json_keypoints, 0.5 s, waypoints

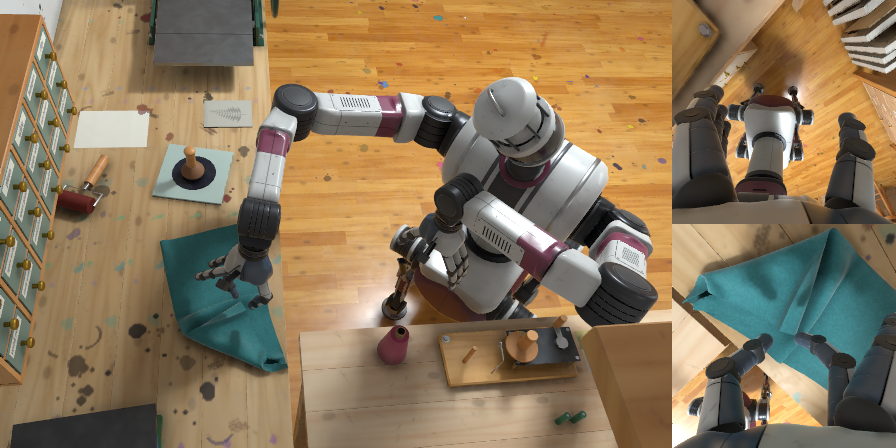R 785 -301 69, 25 3 -97, 13 -99 0, 25, tips 0 -22 145, 23 102 129, 0 20 147, -23 102 129. L 458 -50 105, 0 0 -100, 0 -100 0, 126, tips 0 76 145, 23 -74 147, 0 -74 147, -23 -74 147. Camera 1161 106 1189, -48 -28 -83, -62 78 10
{"right": {"points": [754.7, -305.2, 185.1, 781.5, -279.0, 69.0, 787.5, -323.1, 68.9], "thumb": [0.0, -22.1, 144.8], "index": [23.0, 102.3, 129.4], "middle": [0.0, 20.1, 146.7], "ring": [-23.0, 102.0, 129.3]}, "left": {"points": [457.9, -49.8, 225.5, 458.1, -123.0, 105.6, 457.6, 23.1, 105.4], "thumb": [0.0, 75.7, 144.9], "index": [23.0, -74.1, 146.5], "middle": [0.0, -74.1, 146.5], "ring": [-23.0, -74.1, 146.5]}}

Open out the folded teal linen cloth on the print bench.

{"right": {"points": [773.6, -318.7, 150.0, 790.8, -284.2, 34.3, 809.5, -324.3, 33.5], "thumb": [0.0, -21.9, 144.9], "index": [23.0, 102.8, 129.4], "middle": [0.0, 19.9, 146.8], "ring": [-23.0, 102.3, 129.1]}, "left": {"points": [458.1, -49.8, 225.3, 458.3, -123.0, 105.4, 457.8, 23.1, 105.2]}}
